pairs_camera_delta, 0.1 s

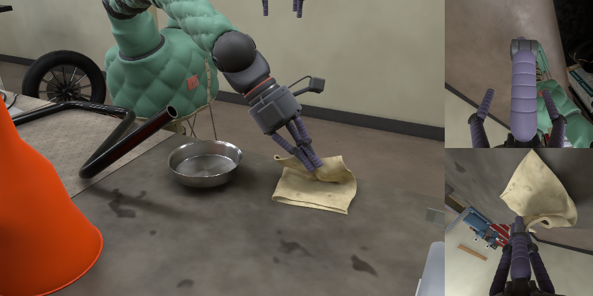R 163 27 718, 58 81 1, -53 37 76, 4. L 180 -373 1114, 5 88 47, -54 42 -73, 102. Camera 1323, -5 -88 -46

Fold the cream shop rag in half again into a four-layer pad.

R: position x=-3 y=+7 z=-6 rotation rx=+1.2 ry=+3.0 rz=-1.9 grip=-4 | L: position x=+0 y=+0 z=+0 rotation rx=-0.1 ry=+0.0 rz=+0.0
